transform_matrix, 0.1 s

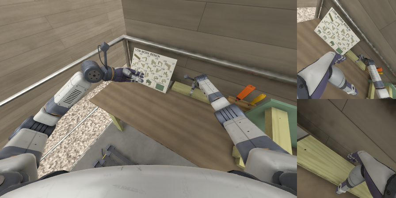R 739 -395 52, 0 0 -100, 87 -50 0, 96, tips 15 -12 123, 21 106 124, 4 106 125, -13 107 121, -28 104 102. L 528 36 365, -12 -94 -31, -90 -3 44, 96, tips 15 12 123, 21 -106 124, 4 -106 126, -13 -106 121, -27 -102 104. Base. Head 0 52. Camera 125 0 700, 62 0 -79, 0 -100 0
right matrix: 0.496 0.869 -0.001 0.739 0.869 -0.496 0.002 -0.395 0.001 -0.002 -1.000 0.052; gripper: 0.096; thumb: 0.015 -0.012 0.123; index: 0.021 0.106 0.124; middle: 0.004 0.106 0.125; ring: -0.013 0.107 0.121; little: -0.028 0.104 0.102
left matrix: 0.424 -0.898 -0.119 0.528 -0.334 -0.032 -0.942 0.036 0.842 0.439 -0.314 0.365; gripper: 0.096; thumb: 0.015 0.012 0.123; index: 0.021 -0.106 0.124; middle: 0.004 -0.106 0.126; ring: -0.013 -0.106 0.121; little: -0.027 -0.102 0.104
base: 0.000 0.000 0.000
head: -0.001 0.907

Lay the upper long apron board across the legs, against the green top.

right matrix: 0.498 0.867 0.000 0.740 0.867 -0.498 0.001 -0.396 0.001 0.000 -1.000 0.039; little: -0.028 0.104 0.103
left matrix: 0.424 -0.898 -0.120 0.528 -0.334 -0.032 -0.942 0.036 0.842 0.439 -0.313 0.365; little: -0.028 -0.104 0.103
head: -0.003 0.907
